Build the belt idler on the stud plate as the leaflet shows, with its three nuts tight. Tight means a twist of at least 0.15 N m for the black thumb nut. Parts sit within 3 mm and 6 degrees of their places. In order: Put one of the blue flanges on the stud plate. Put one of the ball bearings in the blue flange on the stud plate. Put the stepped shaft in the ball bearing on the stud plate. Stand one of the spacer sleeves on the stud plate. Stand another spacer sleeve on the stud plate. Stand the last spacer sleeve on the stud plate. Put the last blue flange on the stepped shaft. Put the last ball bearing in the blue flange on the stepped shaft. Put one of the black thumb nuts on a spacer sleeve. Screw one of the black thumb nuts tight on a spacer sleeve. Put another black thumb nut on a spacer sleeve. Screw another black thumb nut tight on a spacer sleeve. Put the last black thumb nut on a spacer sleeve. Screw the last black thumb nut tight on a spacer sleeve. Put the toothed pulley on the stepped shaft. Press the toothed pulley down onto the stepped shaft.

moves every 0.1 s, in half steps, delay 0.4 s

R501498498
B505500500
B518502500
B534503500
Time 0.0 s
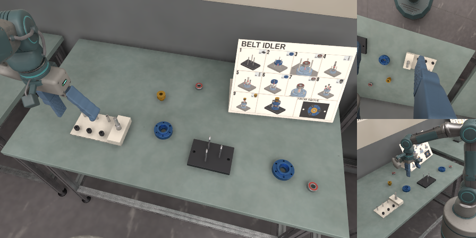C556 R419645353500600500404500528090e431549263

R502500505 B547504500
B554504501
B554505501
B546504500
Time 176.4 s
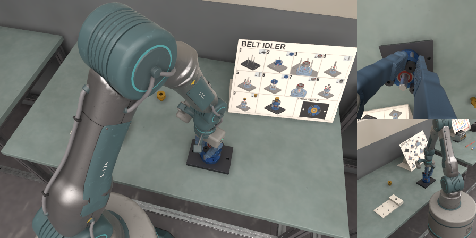C556 R514711357498600501423498564019e479566321

R498498499500500500532
hold
R497498501
R496492500
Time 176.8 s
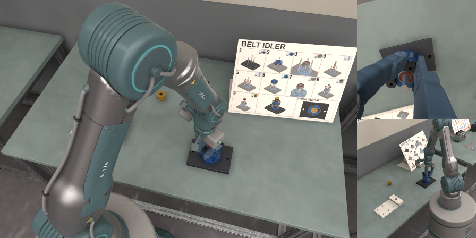C556 R514711357498600501429498570018e479566321

R495466502
R490442511
R473438547500496500500
R451456585498492499500
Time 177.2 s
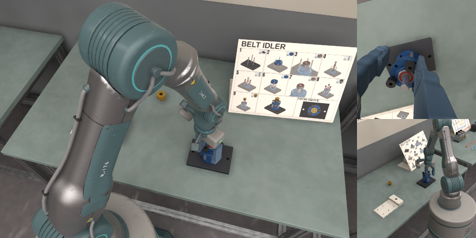C556 R514711358498600501429498570051e479566321

R438482612498490499500
R433502618501490498500
R434514617502490501500
R434520617502490501500
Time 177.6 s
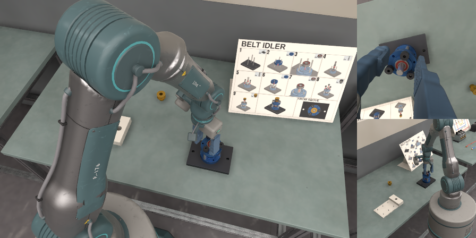C556 R510701363498600501428498569051e474562318

R434526617502490501500
R434528617503490499500
R434528617503490499500
R435530618502490501500
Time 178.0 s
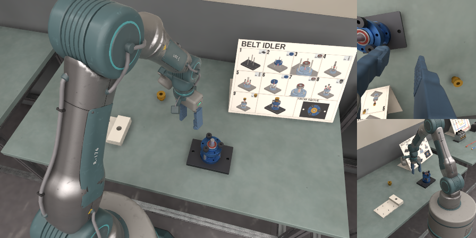C556 R497702387499600500423499564051e467566330

R436534616502490501500
R440538613502492501500
R444540600503494499500
R456542581
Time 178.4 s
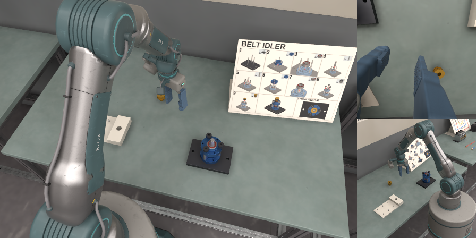C556 R484708411500600500419500558051e462575345

R471540550
R488534525
R496520507
hold
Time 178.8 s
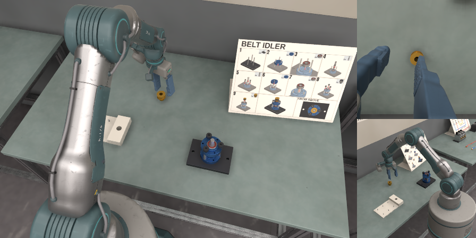C556 R472715433500600499416501554051e456589359

R501498498
hold
hold
hold
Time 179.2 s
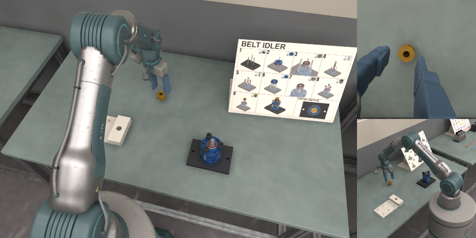C556 R469721438500600500416500554051e455596365

hold
R502500496
R504500497
hold
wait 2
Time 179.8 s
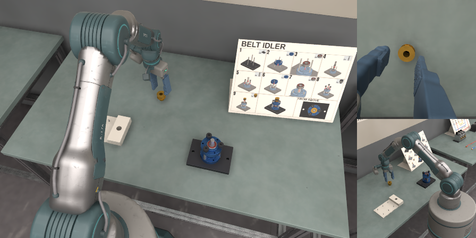C556 R469721438500600500416500554051e455596365

R497514496
R496532496
R497542496
R501536498
R503528495
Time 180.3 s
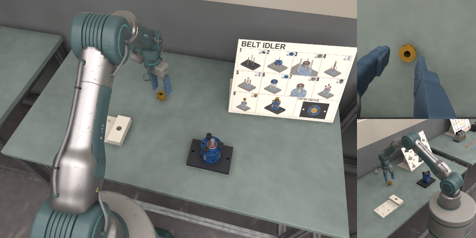C556 R469722438500600500416500554051e455597365

R504518496500502500500
R504506496
R502500496500500500500
hold
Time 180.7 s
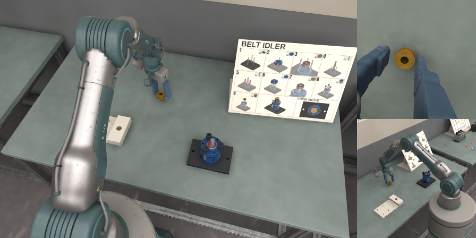C556 R469730438500600500416500554051e455601368

hold
hold
R501498498500500500471
hold
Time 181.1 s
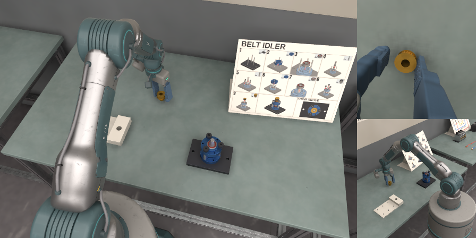C556 R470732437500600500416500554051e456602368

hold
R499496497
hold
hold
R504484493
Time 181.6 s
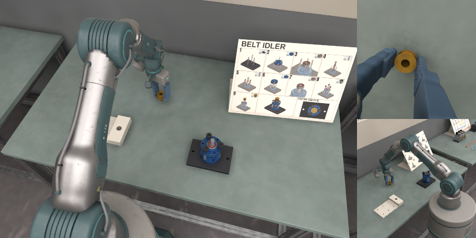C556 R470732437500600500416500554035e456603368

R510462485500502500500
R526440461500506500500
R544430433500508500500
R559432411500508500500
R567438401500510500500
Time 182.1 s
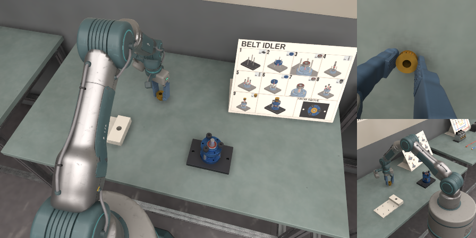C556 R470731437500600500416500554035e456602368

R567444399497510501500
R568446398497510501500
R568448398498510499500
R569450396498510499500
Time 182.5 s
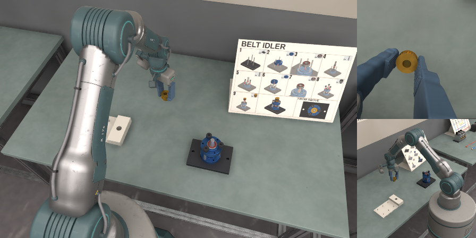C556 R478719426500600501419500558035e460588358

R567450395498510499500
R569452396498510499500
R569454396498510499500
R569456396496508498500
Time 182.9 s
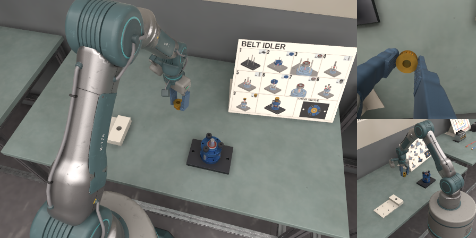C556 R492708406500600501423499564035e466575344

R564464402496506498500
R557476412498504499500
R543492434
R527508460
